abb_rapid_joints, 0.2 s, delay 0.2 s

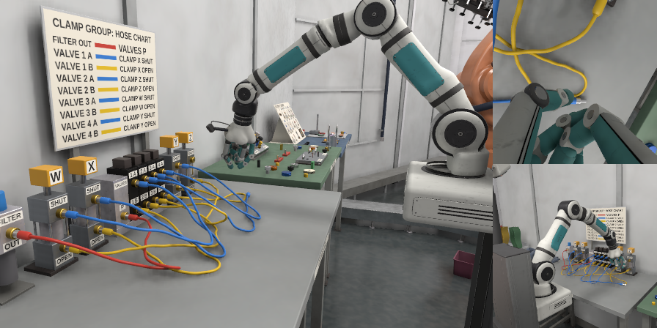R joints -1 31 92 -13 43 124, 696 -23 123, 24 -15 -96, -42 -91 4, 24, tips 0 -16 146, -20 6 93, 17 23 146, -10 13 146, 13 4 124. Torso joints 670. Base. Camera 160 1069 393, 40 -89 -22, -91 -41 1
MoveAbsJ [-1.3,31.4,92.5,-12.9,43.0,124.0], vmax, fine, tool0;
g_MoveTo 24.4;
Set_thumb [0.0,-15.8,146.2];
Set_index [-20.0,6.3,93.2];
Set_middle [16.7,23.4,146.3];
Set_ring [-9.5,13.0,146.4];
Set_little [12.6,3.9,123.6];
Set_torso [670.4];
Set_base [0.0,0.0,0.0];

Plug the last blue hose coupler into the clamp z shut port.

MoveAbsJ [0.2,33.2,94.3,-15.6,43.6,140.8], vmax, fine, tool0;
Set_thumb [0.0,-15.9,146.2];
Set_index [-20.0,6.2,93.4];
Set_middle [16.6,23.1,146.3];
Set_ring [-9.7,13.3,146.8];
Set_little [13.0,4.6,122.2];
Set_base [-0.1,0.0,0.0];
